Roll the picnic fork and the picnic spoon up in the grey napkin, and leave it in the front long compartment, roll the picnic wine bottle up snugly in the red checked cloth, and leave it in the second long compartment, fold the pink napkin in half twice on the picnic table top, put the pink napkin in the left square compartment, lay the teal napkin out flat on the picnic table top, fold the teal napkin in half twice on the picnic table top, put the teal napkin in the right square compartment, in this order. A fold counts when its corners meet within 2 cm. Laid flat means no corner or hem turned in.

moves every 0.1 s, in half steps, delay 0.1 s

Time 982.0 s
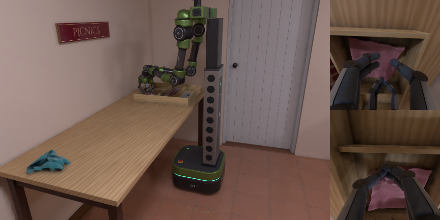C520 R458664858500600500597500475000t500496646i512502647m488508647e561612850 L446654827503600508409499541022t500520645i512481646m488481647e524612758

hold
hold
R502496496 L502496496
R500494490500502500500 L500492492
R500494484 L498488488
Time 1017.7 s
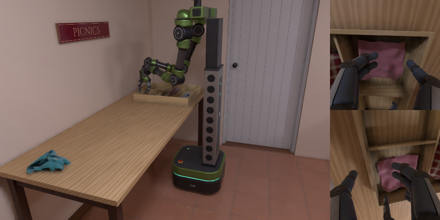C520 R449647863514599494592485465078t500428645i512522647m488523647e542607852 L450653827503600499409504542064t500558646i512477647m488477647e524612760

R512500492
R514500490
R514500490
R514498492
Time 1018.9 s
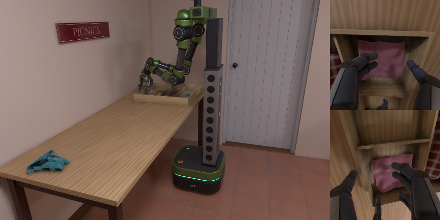C520 R455647858514599494592485465078t500428645i512522647m488523647e548609851 L450653827504600499409504542064t500558646i512477647m488477647e524612760

R514502492
R514502492
R514504490
R514504490
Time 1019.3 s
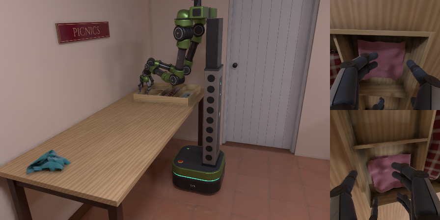C520 R457648857514599494592485465078t500428645i512522647m488523647e550610850 L450653827504600499409504542064t500558646i512477647m488477647e524612760

R512506492
R508508494
R504512496500498498500
R502512498
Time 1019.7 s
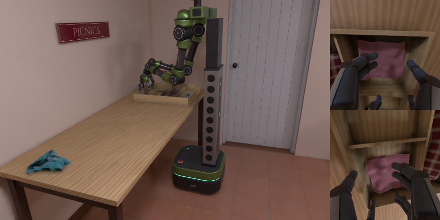C520 R458649856514599494592485465078t500428645i512522647m488523647e551610850 L450653827503600499409504542064t500558646i512477647m488477647e524612760

R502514498
R502514498
R504514498
R504514500
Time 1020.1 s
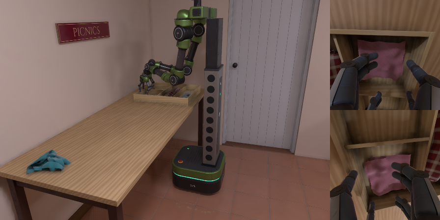C520 R458652856515599494592484465078t500428645i512522647m488523647e551610850 L450653827504600499409504542064t500558646i512477647m488477647e524612760

R504514500
R502514500
R502514498
R502514498
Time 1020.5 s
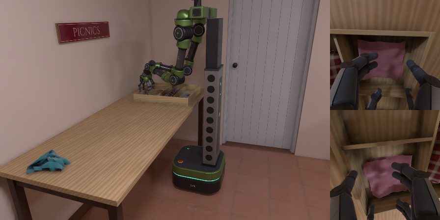C520 R458654856515599494592484465078t500428645i512522647m488523647e552610850 L450653827503600499409504542064t500558646i512477647m488477647e524612760

R502512498
R502512500
R502512500
R502514500500500498500
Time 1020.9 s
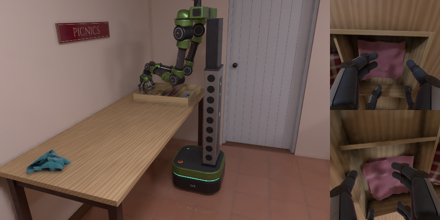C520 R458657856515599495592484466078t500428645i512522647m488523647e552610850 L450653827503600499409504542064t500558646i512477647m488477647e524612760

R502514498
R502512498
R502512498
R502512500
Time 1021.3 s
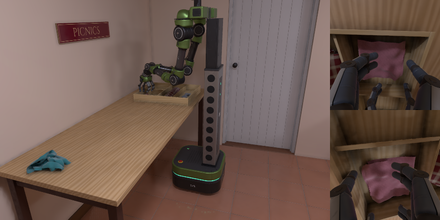C520 R459659856516599494592483466078t500428645i512522647m488523647e552610850 L450653827504600499409504542064t500558646i512477647m488477647e524612760

R502514500
R502514500
R502514500
R502514500
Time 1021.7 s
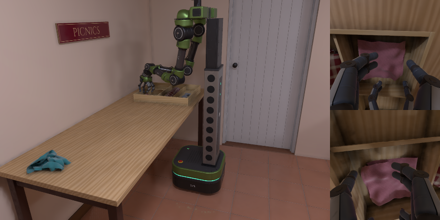C520 R459662856516599494592483466078t500428645i512522647m488523647e552610850 L450653827503600499409504542064t500558646i512477647m488477647e524612760

R502514500
R502512500
R502512500
R500512500
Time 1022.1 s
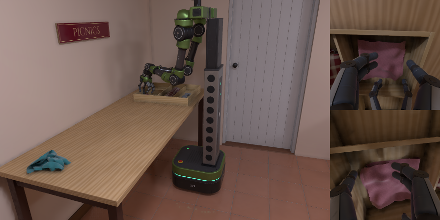C520 R459664856516599494592483466078t500428645i512522647m488523647e552610850 L450653827503600499409504542064t500558646i512477647m488477647e524612760

R500514500
R500514500
R502514498
R502510498
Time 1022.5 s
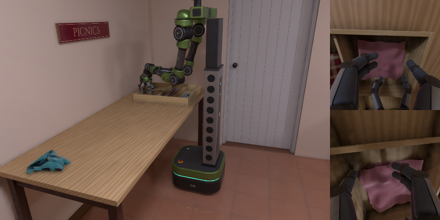C520 R458667856516599494592483465078t500428645i512522647m488523647e552610850 L450653827504600499409504542064t500558646i512477647m488477647e524612760

R502506498
hold
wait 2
R504500498
R506500498
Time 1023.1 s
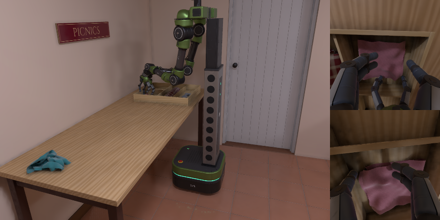C520 R459668856516599494592483466078t500428645i512522647m488523647e552610850 L450653827503600499409504542064t500558646i512477647m488477647e524612760

R510500496
R512500496498502500500
R512500496
R512500496
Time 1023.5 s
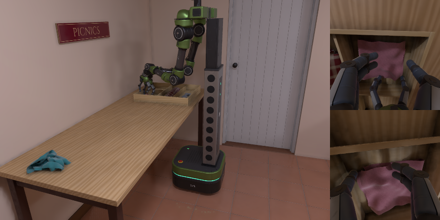C520 R460668855516599494592483465078t500427645i512522647m488523647e554611850 L450653827503600499409504542064t500558646i512477647m488477647e524612760

R512500496t500502501
R512500496
R512500496t500503501
R510500496t500503501
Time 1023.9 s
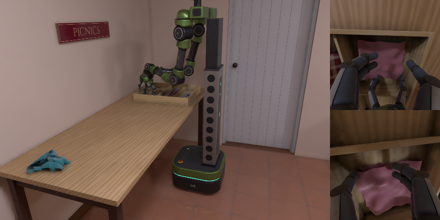C520 R461668855516599494592483465077t500428646i512522647m488523647e555611850 L450653827504600499409504542064t500558646i512477647m488477647e524612760

R508500496
hold
Rt500501500
Rt500499500
hold
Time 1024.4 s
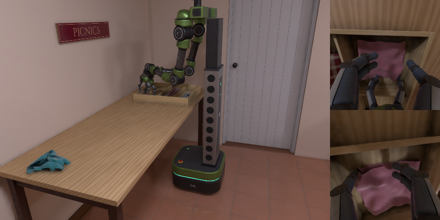C520 R462668854516599494592483465078t500428646i512522647m488523647e556611850 L450653827503600499409504542064t500558646i512477647m488477647e524612760

Rt500498500
R500500500
R498498502t500499499
R494496504
R492496506t500498498
R490496506500498498500t500499499
R490496506t500501500
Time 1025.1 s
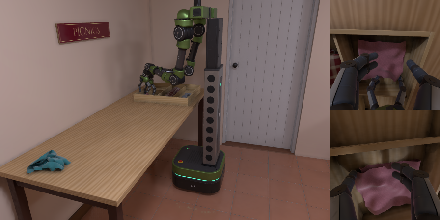C520 R461668855516598493592483465079t500427645i512522647m488523647e555611850 L450653827504600499409504542064t500558646i512477647m488477647e524612760

R492494506
R492496504t500501501
Rt500501501
R498498502
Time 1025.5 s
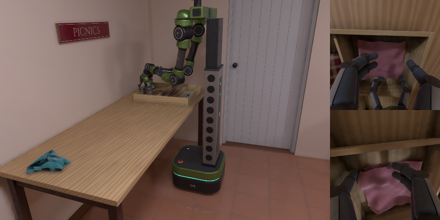C520 R460667856517598494592482466078t500428645i512522647m488523647e553610850 L450653827503600499409504542064t500558646i512477647m488477647e524612760

hold
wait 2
R502498502
R504498504502502500500
R508498508502504500500
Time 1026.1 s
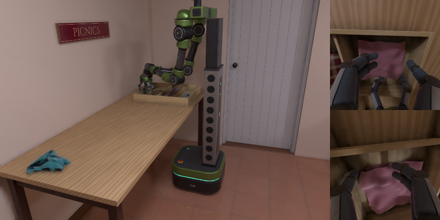C520 R459667857517598494592482466077t500428646i512522647m488523647e553610850 L450653827503600499409504542064t500558646i512477647m488477647e524612760

R510498512
R510498514502506502500
R510498512502506502500
R510500510502506500500
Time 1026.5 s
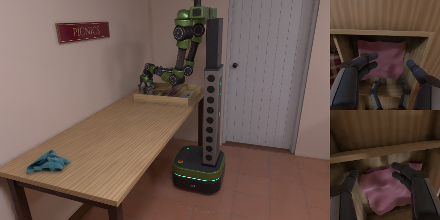C520 R460667859516598494591483463077t500428646i512522647m488523647e554611851 L450653827504600499409504542064t500558646i512477647m488477647e524612760

R510500508502506500500
R510500504502508500500
R512500500
R514500498502506500500
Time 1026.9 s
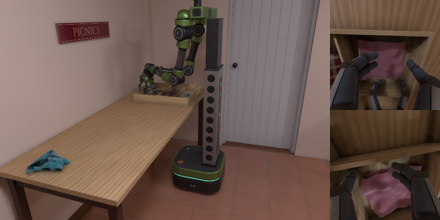C520 R462667860516599494590483459077t500428646i512522647m488523647e556611851 L450653827504600499409504542064t500558646i512477647m488477647e524612760

R516502496500506500500
R520502494500506500500
R520502492
R516500490
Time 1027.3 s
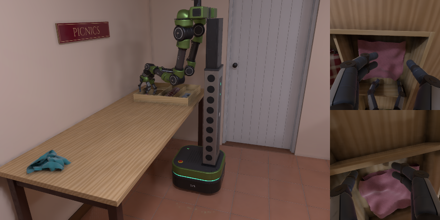C520 R465668859516599494588483456077t500428646i512522647m488523647e558612850 L450653827504600499409504542064t500558646i512477647m488477647e524612760

R510500490
R504500488
R500500486
R496500484
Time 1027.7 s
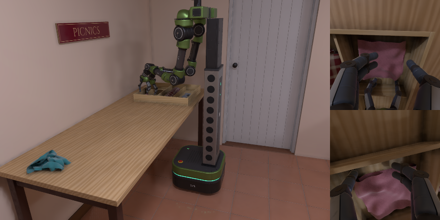C520 R466668858516599494588483456077t500428646i512522647m488523647e559612850 L450653827503600499409504542064t500558646i512477647m488477647e524612760

R494500482
R494500484
R494498486
hold
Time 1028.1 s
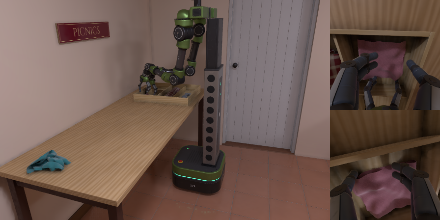C520 R465668855516599494588483456077t500428646i512522647m488523647e558612849 L450653827503600499409504542064t500558646i512477647m488477647e524612760

hold
hold
hold
R502498502
R504498506
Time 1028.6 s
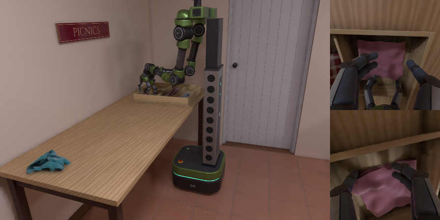C520 R464668854516599494588483456077t500428646i512522647m488523647e557612849 L450653827503600499409504542064t500558646i512477647m488477647e524612760

R504496510
R506496512
R506496512
R506496514
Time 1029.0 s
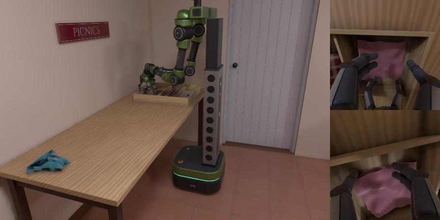C520 R465667856516599494588483456077t500428646i512522647m488523647e558612850 L450653827504600499409504542064t500558646i512477647m488477647e524612760

R506496512
R506496510
hold
R502498504
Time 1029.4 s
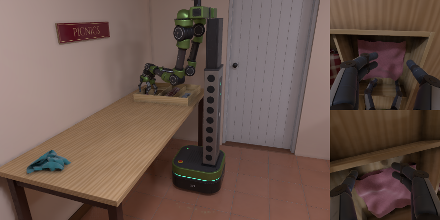C520 R465667858516599494588483456077t500428646i512522647m488523647e559612850 L450653827503600499409504542064t500558646i512477647m488477647e524612760

hold
hold
hold
R502488500 L502492498
R502474498 L502482498
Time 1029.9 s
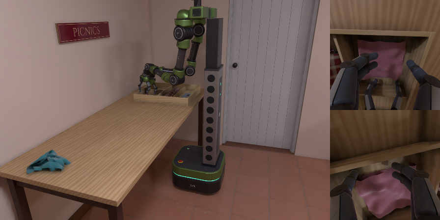C520 R465667858516599494588483456077t500428646i512522647m488523647e559612850 L450653827504600499409504542064t500558646i512477647m488477647e524612760

R500454498 L502468500
R500438498 L500458500500500502500
R500428498 L500454500502500502500
R500426498 L500454498502498504500
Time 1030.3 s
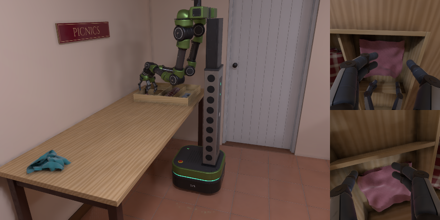C520 R465659858516599494588483456077t500428646i512522647m488523647e558612850 L450648827503600499409503542064t500558646i512477647m488477647e523611761

R500428498 L496456494502498506500
R502432500 L492458490502496508500
R500436502500498502500 L486460484502496508500
R498442504502496508500 L482460480502496508500
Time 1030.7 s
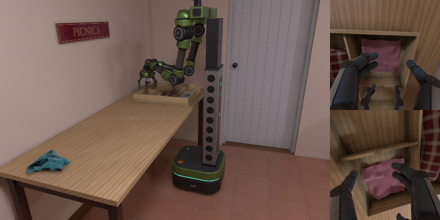C520 R465648858515599494588484456077t500428646i512522647m488523647e556611850 L449641826500600500408499540064t500558646i512477647m488477647e523611761

R492444508506494514500 L476462474502498506500
R488446516506494518500 L470462470504498508500
R480448524508494520500 L466466468504496508500
R474452530508492522500 L462468464502496508500
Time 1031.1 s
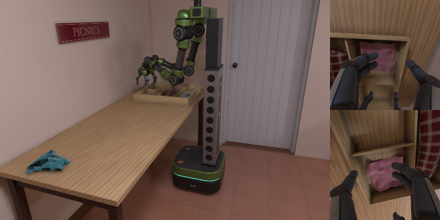C520 R463638860508600497591492458077t500428646i512522647m488523647e556611850 L444634822495600502408495539064t500558646i512477647m488477647e522611760

R466456534508492522500 L458472462502496508500
R462460536508492522500 L456474461502496508500
R466466534506494518500 L462482464
R476474528504496514500 L472488472502498504500
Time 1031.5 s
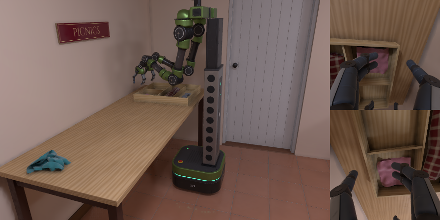C520 R457632866496600502592505462077t500428646i512522647m488523647e555611851 L437630816491600504407490536064t500558646i512477647m488477647e520611760

R488484518504496510500 L484494482
R496492508502498506500 L492496492500500502500
hold
hold
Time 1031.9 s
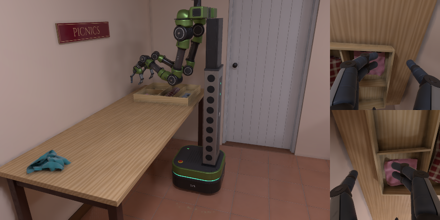C520 R455629869490599504593510464077t500428646i512522647m488523647e555611852 L433629813490599504407489536064t500558646i512477647m488477647e519611759

hold
B500502500
B499506500
B499513500
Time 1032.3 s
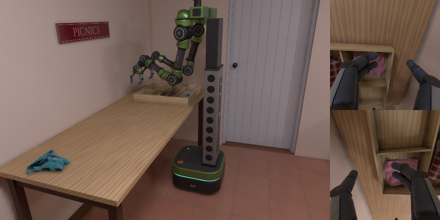C520 R454629869490599503593510464077t500428646i512522647m488523647e555611851 L433629813490599504407489536064t500558646i512477647m488477647e519611758

B498521500
B498528500
B497535501
B496541501
